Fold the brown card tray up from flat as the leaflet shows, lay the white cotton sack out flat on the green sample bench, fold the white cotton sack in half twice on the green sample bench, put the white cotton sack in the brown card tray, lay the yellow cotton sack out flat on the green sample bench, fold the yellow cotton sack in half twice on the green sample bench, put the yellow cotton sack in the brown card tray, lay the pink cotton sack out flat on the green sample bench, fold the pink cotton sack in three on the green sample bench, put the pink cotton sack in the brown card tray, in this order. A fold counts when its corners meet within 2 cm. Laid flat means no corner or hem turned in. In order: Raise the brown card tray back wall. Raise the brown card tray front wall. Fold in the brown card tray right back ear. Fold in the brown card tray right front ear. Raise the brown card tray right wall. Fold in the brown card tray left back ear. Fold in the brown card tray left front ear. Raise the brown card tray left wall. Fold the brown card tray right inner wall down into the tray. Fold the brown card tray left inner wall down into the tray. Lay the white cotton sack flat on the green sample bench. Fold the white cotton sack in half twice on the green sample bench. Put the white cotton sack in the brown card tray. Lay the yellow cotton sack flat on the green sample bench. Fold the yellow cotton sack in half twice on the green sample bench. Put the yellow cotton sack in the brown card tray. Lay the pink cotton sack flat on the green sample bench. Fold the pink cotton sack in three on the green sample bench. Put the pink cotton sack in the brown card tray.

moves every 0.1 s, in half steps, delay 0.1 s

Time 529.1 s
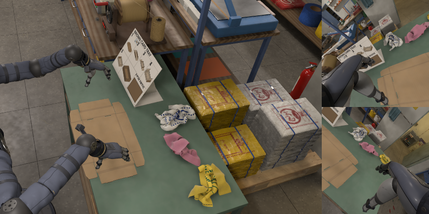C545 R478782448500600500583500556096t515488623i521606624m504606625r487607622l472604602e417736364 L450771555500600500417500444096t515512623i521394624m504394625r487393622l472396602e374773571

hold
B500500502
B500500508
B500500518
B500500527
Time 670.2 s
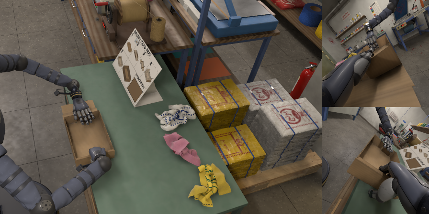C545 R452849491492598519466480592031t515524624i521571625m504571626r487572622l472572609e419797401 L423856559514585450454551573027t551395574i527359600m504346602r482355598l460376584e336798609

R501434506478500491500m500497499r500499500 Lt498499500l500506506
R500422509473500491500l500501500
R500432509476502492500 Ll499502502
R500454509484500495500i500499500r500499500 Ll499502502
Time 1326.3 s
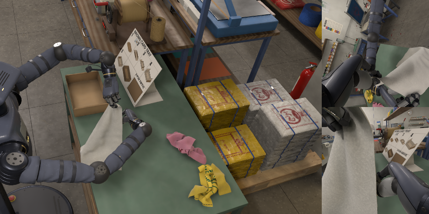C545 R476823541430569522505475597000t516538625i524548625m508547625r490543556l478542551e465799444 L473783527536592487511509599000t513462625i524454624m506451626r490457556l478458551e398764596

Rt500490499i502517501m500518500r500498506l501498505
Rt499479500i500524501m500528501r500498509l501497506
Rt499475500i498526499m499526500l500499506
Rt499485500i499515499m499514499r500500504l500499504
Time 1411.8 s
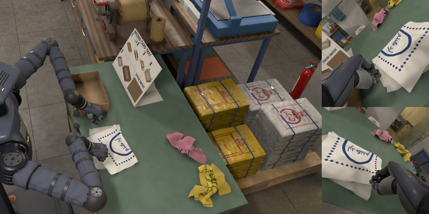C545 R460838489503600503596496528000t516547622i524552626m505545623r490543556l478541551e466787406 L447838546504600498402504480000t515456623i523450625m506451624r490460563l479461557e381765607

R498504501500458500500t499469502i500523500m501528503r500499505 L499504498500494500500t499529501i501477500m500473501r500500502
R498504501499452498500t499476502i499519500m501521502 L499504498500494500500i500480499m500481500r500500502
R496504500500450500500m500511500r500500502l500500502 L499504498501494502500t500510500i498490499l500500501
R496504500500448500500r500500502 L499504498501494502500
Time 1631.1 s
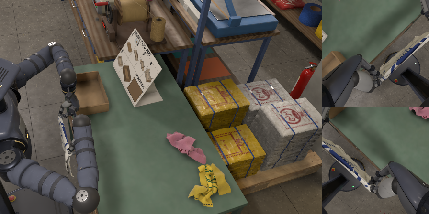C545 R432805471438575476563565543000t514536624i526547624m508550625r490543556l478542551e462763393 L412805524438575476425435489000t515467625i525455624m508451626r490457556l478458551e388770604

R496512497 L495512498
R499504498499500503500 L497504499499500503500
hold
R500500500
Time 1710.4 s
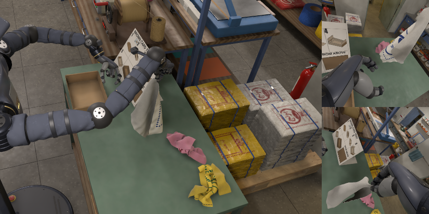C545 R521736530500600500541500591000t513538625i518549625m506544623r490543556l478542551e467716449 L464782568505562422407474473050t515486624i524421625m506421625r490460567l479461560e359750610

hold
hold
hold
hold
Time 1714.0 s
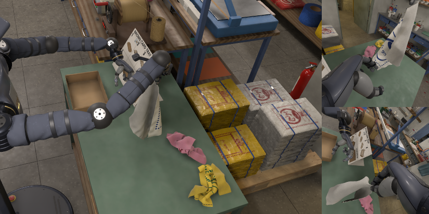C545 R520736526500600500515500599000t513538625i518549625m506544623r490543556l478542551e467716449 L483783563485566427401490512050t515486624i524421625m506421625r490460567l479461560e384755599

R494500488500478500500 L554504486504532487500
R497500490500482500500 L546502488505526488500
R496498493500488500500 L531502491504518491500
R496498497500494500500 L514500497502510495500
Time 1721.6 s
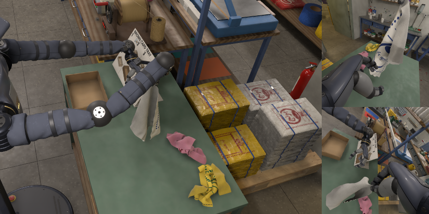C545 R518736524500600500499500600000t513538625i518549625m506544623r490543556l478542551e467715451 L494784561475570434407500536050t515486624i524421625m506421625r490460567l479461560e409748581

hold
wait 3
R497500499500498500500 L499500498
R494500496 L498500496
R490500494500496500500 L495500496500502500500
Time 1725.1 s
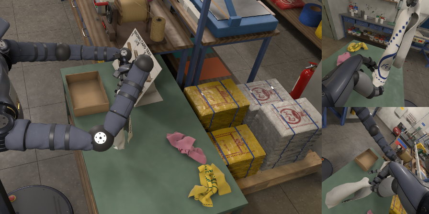C545 R486736511500600500446500584000t513538625i518549625m506544623r490543556l478542551e470728433 L481784542461570441417500555050t515486624i524421625m506421625r490460567l479461560e402755585

hold
hold
hold
hold
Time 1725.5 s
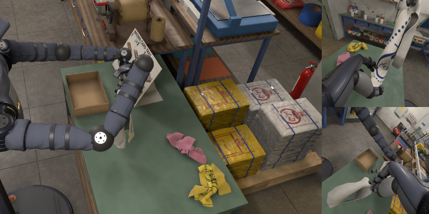C545 R486736511500600500446500584000t513538625i518549625m506544623r490543556l478542551e470728433 L481784542461570441417500555050t515486624i524421625m506421625r490460567l479461560e402755585

hold
hold
hold
hold
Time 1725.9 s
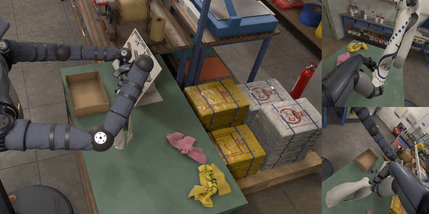C545 R486736511500600500446500584000t513538625i518549625m506544623r490543556l478542551e470728433 L481784542461570441417500555050t515486624i524421625m506421625r490460567l479461560e402755585

hold
hold
hold
hold
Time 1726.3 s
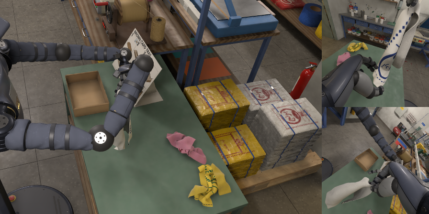C545 R486736511500600500446500584000t513538625i518549625m506544623r490543556l478542551e470728433 L481784542461570441417500555050t515486624i524421625m506421625r490460567l479461560e402755585

hold
hold
hold
hold
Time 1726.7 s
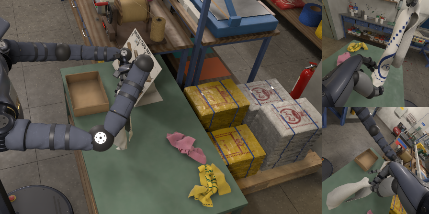C545 R486736511500600500446500584000t513538625i518549625m506544623r490543556l478542551e470728433 L481784542461570441417500555050t515486624i524421625m506421625r490460567l479461560e402755585

hold
hold
hold
hold
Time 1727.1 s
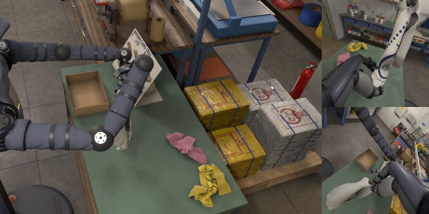C545 R486736511500600500446500584000t513538625i518549625m506544623r490543556l478542551e470728433 L481784542461570441417500555050t515486624i524421625m506421625r490460567l479461560e402755585

hold
hold
hold
hold
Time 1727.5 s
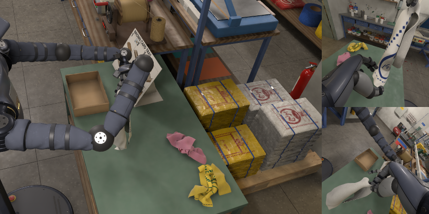C545 R486736511500600500446500584000t513538625i518549625m506544623r490543556l478542551e470728433 L481784542461570441417500555050t515486624i524421625m506421625r490460567l479461560e402755585

hold
hold
L494488496496492502500t500496500i500503500m500503500
L487474491492480506500t500495500i500505500m500505500
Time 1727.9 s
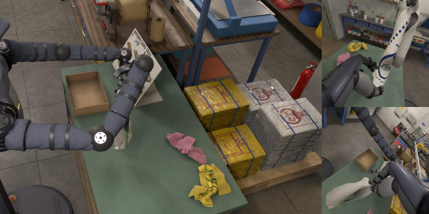C545 R486736511500600500446500584000t513538625i518549625m506544623r490543556l478542551e470728433 L481784542461570441417500555050t515486624i524421625m506421625r490460567l479461560e402755585

L479462486488468511500
L475450481484458513500t501490499i500504500m500505499r500500499l500500499
L474444480482454514500t500499500i500501500m500501500l500501500e429504550
L473444478482456514500t501489498i500506499m500506498r500500498l500500499e431494546
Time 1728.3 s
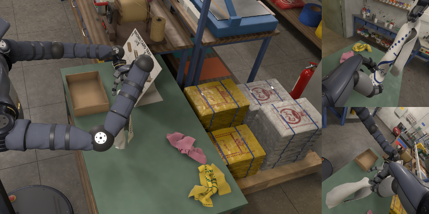C545 R486736511500600500446500584000t513538625i518549625m506544623r490543556l478542551e470728433 L478776539471563428407498535039t515480624i523426625m506426625r490460566l479461560e392758593

L472448476482456514500t499504500i500499500m500499500r499500500l500500501
L472446476480454514500t499504501m500498501r500500501
L473446473480456514500r500500501
L475448472481460512500
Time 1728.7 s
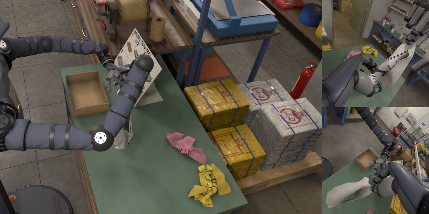C545 R486736511500600500446500584000t513538625i518549625m506544623r490543556l478542551e470728433 L473764533493550414401490502037t515478624i524427625m506427625r490460566l478461560e378756602

L485456470487470509500
L498466465492484506500
L510476461l500500499
L513480460498498501500
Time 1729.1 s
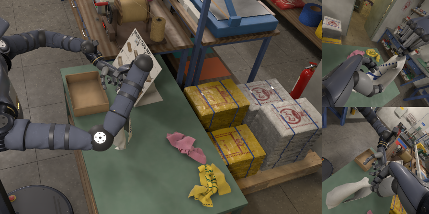C545 R485736511500600500446500584000t513538625i518549625m506544623r490543556l478542551e470728433 L470754527510542410403483482040t515481625i524425625m506426626r490460566l478461560e374751605

L514480461
L512482462
L509484469
L507488478
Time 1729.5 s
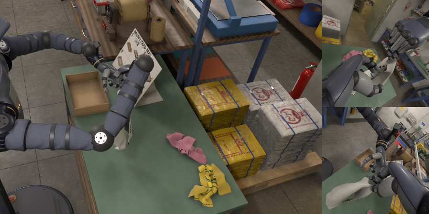C545 R486736511500600500446500584000t513538625i518549625m506544623r490543556l478542551e470728433 L473749518510541409403483481040t515481625i524425625m506426626r490460566l478461559e382751602

L503494489
hold
L500500500
hold
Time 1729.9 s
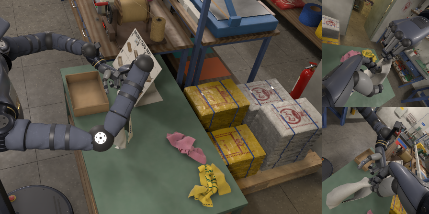C545 R486736511500600500446500584000t513538625i518549625m506544623r490543556l478542551e470728433 L474748515510541409403482481040t515481625i524425625m506426626r490460566l478461559e384751601

hold
hold
hold
L502500495
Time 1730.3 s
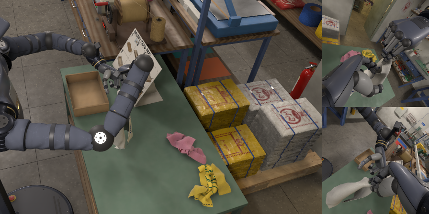C545 R486736511500600500446500584000t513538625i518549625m506544623r490543556l478542551e470728433 L474748515510541409403483481040t515481625i524425625m506426626r490460566l478461559e384751601

L503500489e508494498
L507500483
L507500478
L508502476
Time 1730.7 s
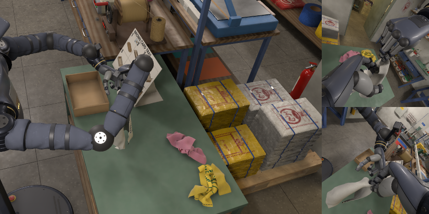C545 R486736511500600500446500584000t513538625i518549625m506544623r490543556l478542551e470728433 L475748512510541409403483481040t515481625i524425625m506426626r490460566l478461559e386750600

L508502476
L509502478
L509500478
L504502478
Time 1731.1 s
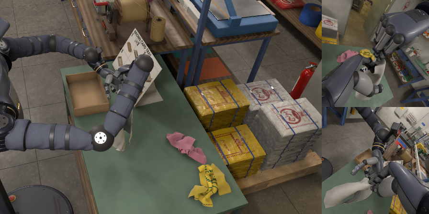C545 R486736511500600500446500584000t513538625i518549625m506544623r490543556l478542551e470728433 L477748507510541409403483481040t515481625i524425625m506426626r490460566l478461559e390751597

L500506478
L494510480
L489514483
L488516486
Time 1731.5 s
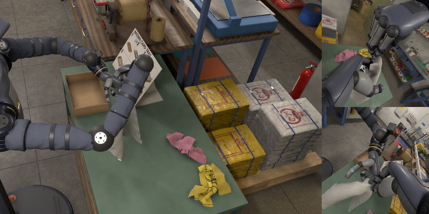C545 R486736511500600500446500584000t513538625i518549625m506544623r490543556l478542551e470728433 L477750503510541409403483481040t515481625i524425625m506426626r490460566l478461559e392752595

L489518488
L490518489
L490520489
L490522489
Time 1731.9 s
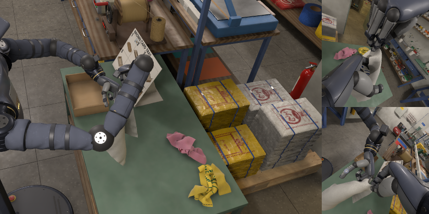C545 R486736511500600500446500584000t513538625i518549625m506544623r490543556l478542551e470728433 L474754500510541409403483481040t515481625i524425625m506426626r490460566l478461559e392755594

L490520489
L492516493
L494512496
hold
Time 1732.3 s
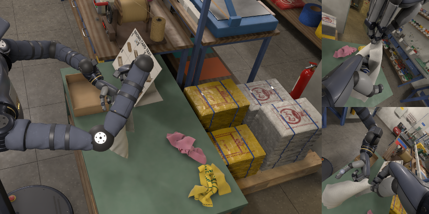C545 R486736511500600500446500584000t513538625i518549625m506544623r490543556l478542551e470728433 L473758499510541409403483481040t515481625i524425625m506426626r490460566l478461559e390758593

hold
L499500498
hold
hold
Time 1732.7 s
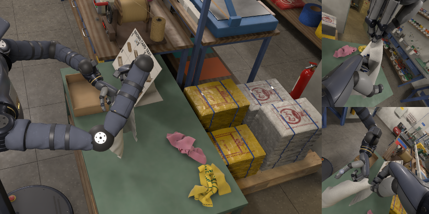C545 R486736511500600500446500584000t513538625i518549625m506544623r490543556l478542551e470728433 L472758498510541409403483481040t515481625i524425625m506426626r490460566l478461559e390759593

hold
hold
hold
hold
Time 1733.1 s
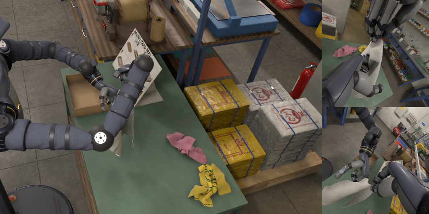C545 R486736511500600500446500584000t513538625i518549625m506544623r490543556l478542551e470728433 L472759498510541409403483481040t515481625i524425625m506426626r490460566l478461559e390759593

hold
hold
hold
L500502500
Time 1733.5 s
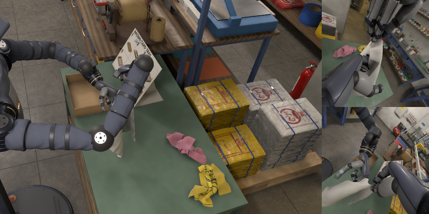C545 R486736511500600500446500584000t513538625i518549625m506544623r490543556l478542551e470728433 L472759498510541409403483481040t515481625i524425625m506426626r490460566l478461559e390759593

L497506499
L492514497
L489522497
L488528495
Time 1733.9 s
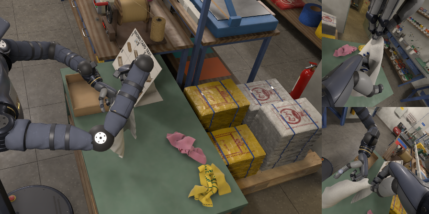C545 R486736511500600500446500584000t513538625i518549625m506544623r490543556l478542551e470728433 L471761498510541409403483481040t515481625i524425625m506426626r490460566l478461559e389760593

L486532494e487510502
L487532496e487512500
L487530496e486516498
L486532494
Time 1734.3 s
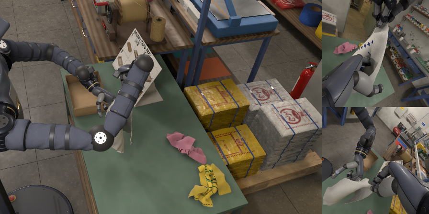C545 R486736511500600500446500584000t513538625i518549625m506544623r490543556l478542551e470728433 L469768497510541409403483481040t515481625i524425625m506426626r490460566l478461559e386763593

L485532497501502502500
L485530497502504504500
L485528497503506505500
L483530497502508508500
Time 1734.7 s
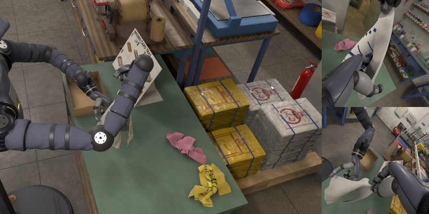C545 R486736511500600500446500584000t513538625i518549625m506544623r490543556l478542551e470728433 L465774496508542410403481483040t515481625i524425625m506426626r490460566l478461559e384766593

L484528499503508510500
L484526499505508509500
L486522498504508507500
L490516498502506504500
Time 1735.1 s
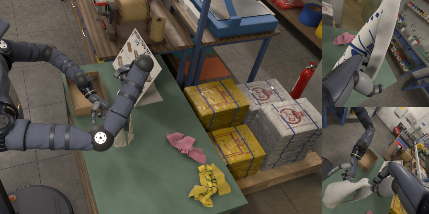C545 R486736511500600500446500584000t513538625i518549625m506544623r490543556l478542551e470728433 L461780496500544410404475488040t515481625i524425625m506426626r490460566l478461559e383765594

L496510500
hold
hold
hold
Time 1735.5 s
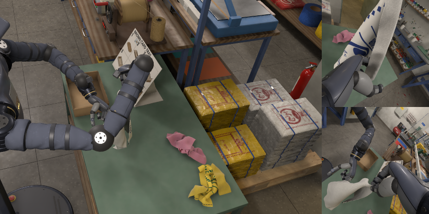C545 R486736511500600500446500584000t513538625i518549625m506544623r490543556l478542551e470728433 L460782496497545411404474490040t515481625i524425625m506426626r490460566l478461559e383765594

hold
hold
hold
hold
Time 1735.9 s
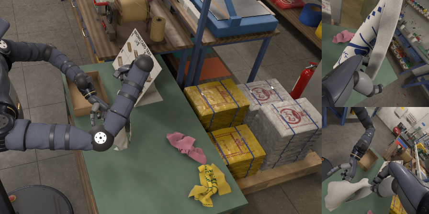C545 R486736511500600500446500584000t513538625i518549625m506544623r490543556l478542551e470728433 L460782496498545411404474490040t515481625i524425625m506426626r490460566l478461559e383765594

hold
hold
hold
hold
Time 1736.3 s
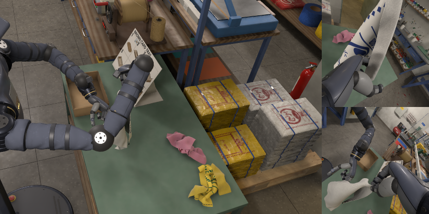C545 R486736511500600500446500584000t513538625i518549625m506544623r490543556l478542551e470728433 L460782496498545411404474490040t515481625i524425625m506426626r490460566l478461559e383765594

hold
hold
hold
hold
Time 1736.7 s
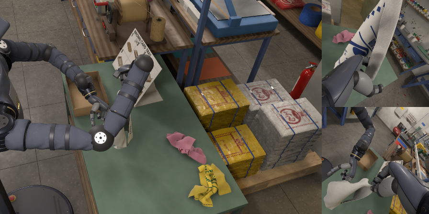C545 R486736511500600500446500584000t513538625i518549625m506544623r490543556l478542551e470728433 L460782496498545411404474490040t515481625i524425625m506426626r490460566l478461559e383765594

hold
hold
hold
hold
